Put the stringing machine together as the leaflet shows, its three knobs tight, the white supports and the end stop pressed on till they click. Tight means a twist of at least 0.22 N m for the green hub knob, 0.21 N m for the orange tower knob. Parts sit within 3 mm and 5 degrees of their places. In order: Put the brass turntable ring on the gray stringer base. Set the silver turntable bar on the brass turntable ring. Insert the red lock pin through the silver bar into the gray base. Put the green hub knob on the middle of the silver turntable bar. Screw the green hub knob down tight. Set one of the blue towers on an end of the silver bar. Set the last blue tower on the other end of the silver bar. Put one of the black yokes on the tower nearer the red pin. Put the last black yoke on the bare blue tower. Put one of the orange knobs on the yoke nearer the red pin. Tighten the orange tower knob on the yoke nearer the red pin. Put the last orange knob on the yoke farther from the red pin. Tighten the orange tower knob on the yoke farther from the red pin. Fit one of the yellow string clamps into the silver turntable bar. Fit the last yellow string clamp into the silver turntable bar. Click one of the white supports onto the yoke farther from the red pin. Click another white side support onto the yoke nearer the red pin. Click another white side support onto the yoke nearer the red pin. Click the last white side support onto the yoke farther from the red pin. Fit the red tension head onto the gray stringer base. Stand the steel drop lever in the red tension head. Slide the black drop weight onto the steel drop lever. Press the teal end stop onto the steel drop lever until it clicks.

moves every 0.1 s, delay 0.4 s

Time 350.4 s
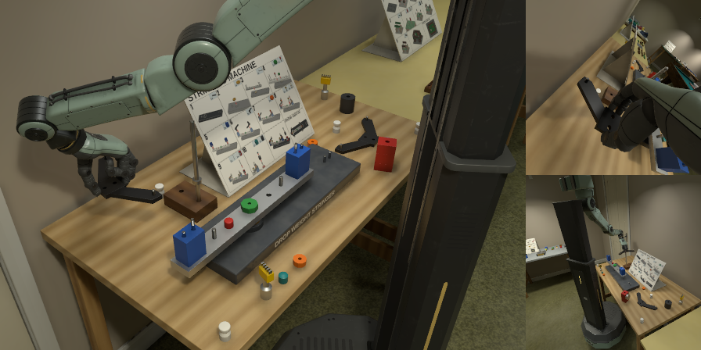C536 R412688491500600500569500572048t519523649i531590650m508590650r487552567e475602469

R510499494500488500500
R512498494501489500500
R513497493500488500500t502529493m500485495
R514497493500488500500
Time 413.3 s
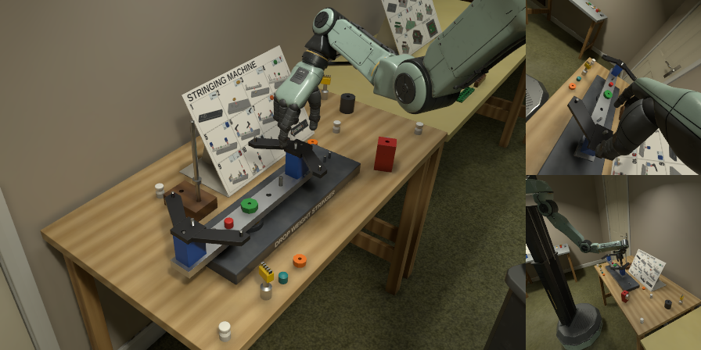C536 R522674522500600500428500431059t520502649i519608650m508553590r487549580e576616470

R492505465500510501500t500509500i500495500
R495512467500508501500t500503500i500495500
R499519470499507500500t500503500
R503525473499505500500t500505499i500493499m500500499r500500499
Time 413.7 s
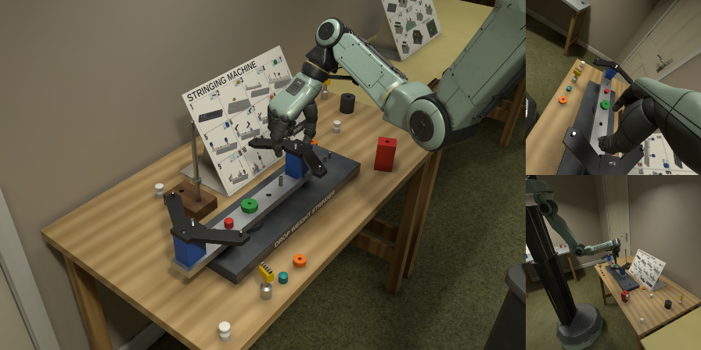C536 R517673504500600500415500447037t520517649i520593650m508553590r487549580e583626449

R505529474500503501500t500500499i500499500m501500500r500499500
R505532475500502501500t500499500
R506533475500502500500r500500501
R506532475500502500500m499500500
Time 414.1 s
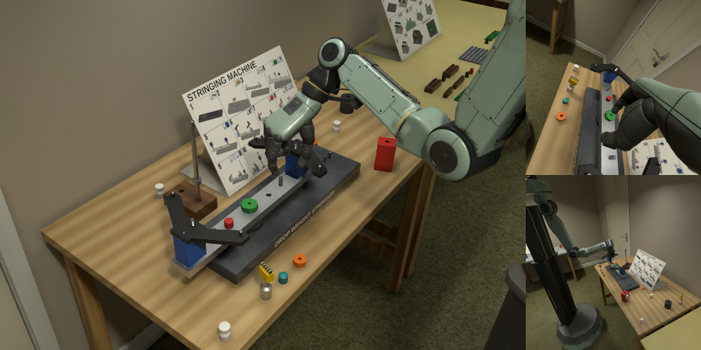C536 R515678491500600500410500457029t520523649i520589650m508552590r487549580e587630438

R507531476500503501500
R507532477500503501500
R506532479500503500500
R506527484500503500500
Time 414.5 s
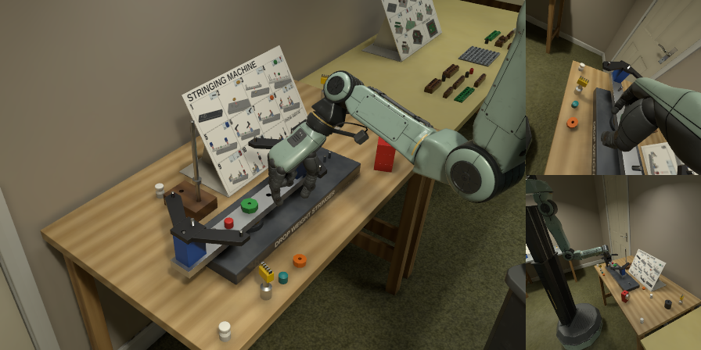C536 R518693479500600499408500461027t519524648i520588650m509552590r487548580e595632426

R506521488500502500500
R504514493
R502509496500501501500
hold
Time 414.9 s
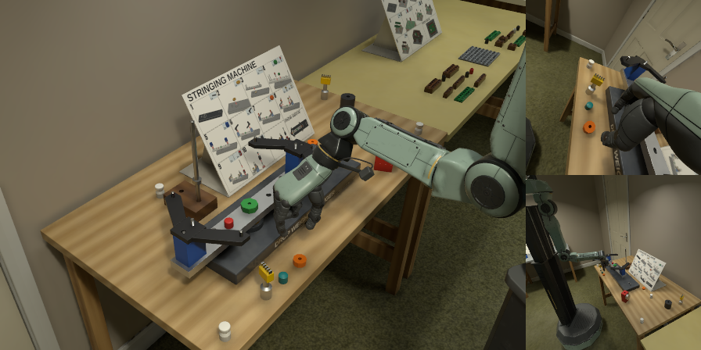C536 R520705470500600499406500465027t519524649i520588650m508552590r487548580e599633420

hold
hold
hold
R501501500t500502500i499499500
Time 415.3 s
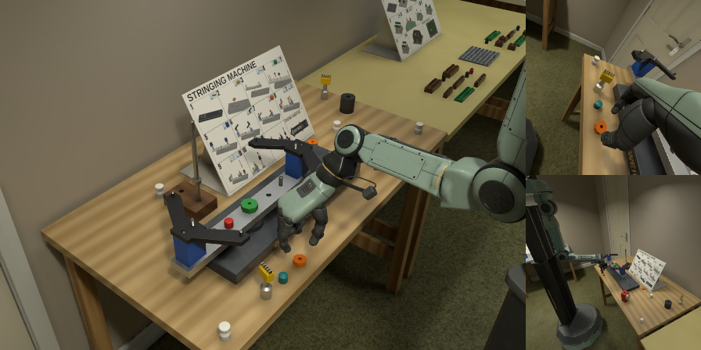C536 R522712466500600499406499467027t519524649i520588650m508552590r487548580e601633418

R501503500t500503500i500496500r500500499
R501505499t500507499i500492499m500500497r500500497
R500507500501501499500t500501500i500500499m500501500r500500499
R501510500i500503500m500500501r500500501
R501512500m500500502
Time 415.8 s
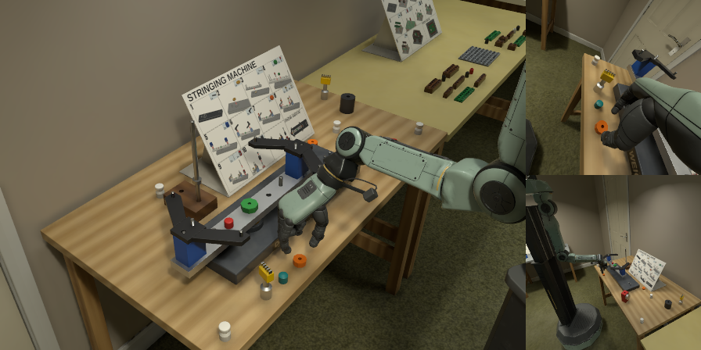C536 R522713466499600499405499467026t520525649i520587650m508552590r487548580e601633417

R501513500t500498500
R501513499t500499500i499500500
R501511499
R500508500
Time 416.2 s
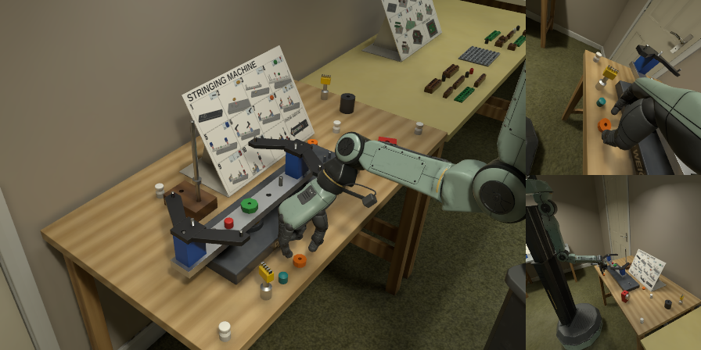C536 R523717466500600500405500468023t519527648i520586650m508552589r487548579e601633418

R500506500
R500504500
hold
hold
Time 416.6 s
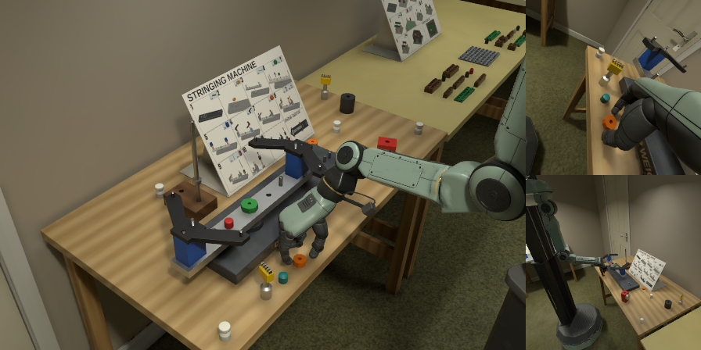C536 R523722466500600500405500468025t519526648i519587650m508552590r487548580e600633419

hold
Rt500503500i500497500
Rt500507500i501493500
Rt500510500i501490500
Rt500510500i501489500
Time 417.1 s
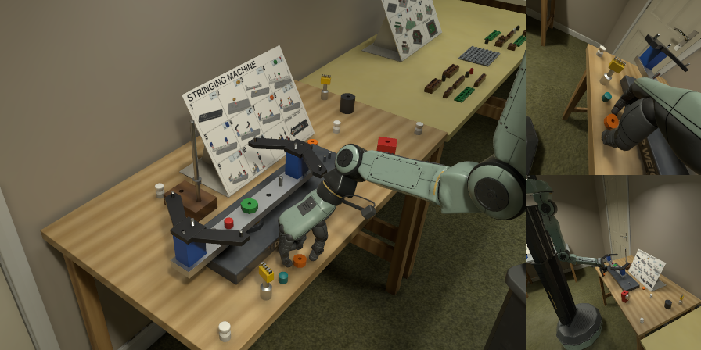C536 R523723466500600500405500468025t519526648i519587650m508552590r487548580e600633419

Rt501504499i501495499m500500499r500500499
Rt501512496i502487495m500500496r500500497
Rt502521493i503479492r500500496
Rm500500496r500500496
Rt502522494i503480494m500500496r500500497
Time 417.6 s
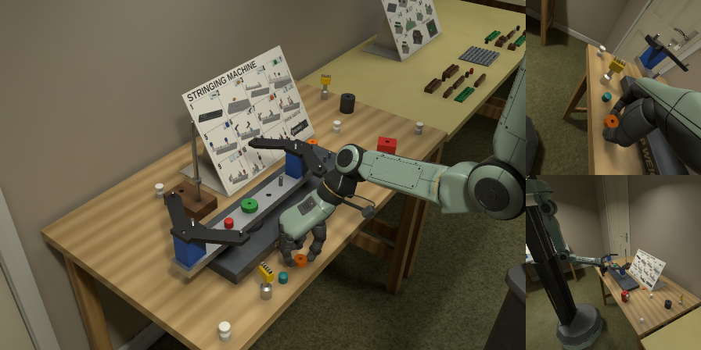C536 R523723466500600500405500468014t519533649i520580651m508552590r487548580e600633419

Rm500500496r500500497
Rt501515496i502486496m500500496r500500497
Rt501508498i501492498m500500496r500501497
Rm500500496r500501497
